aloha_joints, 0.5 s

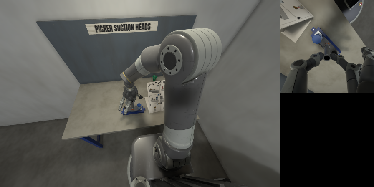R joints -2 16 22 124 -22 48 -117, 453 165 161, 1 0 -100, -71 70 0, 17, tips 0 -22 175, 30 110 168, 0 18 177, -30 111 168. Torso joints 776. Base. Head -7 52. Camera 15 148 819, 62 -8 -78, -12 -99 0
[-0.042, 0.271, 0.391, 2.167, -0.375, 0.842, -2.044, 0.11, 0.000, -0.022, 0.175, 0.030, 0.110, 0.168, 0.000, 0.018, 0.177, -0.030, 0.111, 0.168, 0.776, 0.000, 0.000, 0.000, -0.121, 0.899]

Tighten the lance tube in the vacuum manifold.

[-0.196, 0.259, 0.220, 2.164, -0.300, 0.835, -1.075, 0.01, 0.000, 0.000, 0.165, 0.030, 0.096, 0.176, 0.000, -0.014, 0.161, -0.030, 0.099, 0.175, 0.776, 0.000, 0.000, 0.000, -0.121, 0.899]
